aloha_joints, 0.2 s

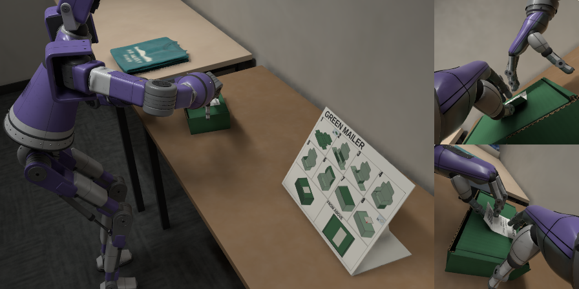R joints 111 51 -103 98 118 -32 -42, 513 -88 881, 0 20 -98, 36 91 19, 96, tips 15 -15 121, 21 108 122, 4 109 123, -13 109 120. L joints 29 12 -47 124 134 58 -131, 476 -10 889, 67 -6 -74, -74 8 -67, 12, tips 14 -33 124, 21 -60 125, 4 -60 125, -13 -61 121. Torso joints 410. Base. Camera 137 -1655 1818, 20 80 -57, 96 -29 -7
[0.512, 0.203, -0.812, 2.164, 2.339, 1.009, -2.291, 0.12, 0.014, -0.033, 0.124, 0.021, -0.060, 0.125, 0.004, -0.060, 0.125, -0.013, -0.061, 0.121, 1.946, 0.883, -1.804, 1.711, 2.068, -0.557, -0.736, 1.00, 0.015, -0.015, 0.121, 0.021, 0.108, 0.122, 0.004, 0.109, 0.123, -0.013, 0.109, 0.120, 0.410, 0.000, 0.000, 0.000]

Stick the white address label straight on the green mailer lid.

[0.558, 0.220, -0.838, 2.171, 2.405, 1.090, -2.307, 0.12, 0.015, -0.033, 0.124, 0.021, -0.060, 0.125, 0.004, -0.060, 0.125, -0.013, -0.061, 0.121, 1.863, 0.860, -1.736, 1.663, 2.144, -0.592, -0.891, 1.00, 0.012, -0.026, 0.115, 0.021, 0.119, 0.116, 0.004, 0.119, 0.117, -0.013, 0.120, 0.113, 0.409, 0.000, 0.000, 0.000]
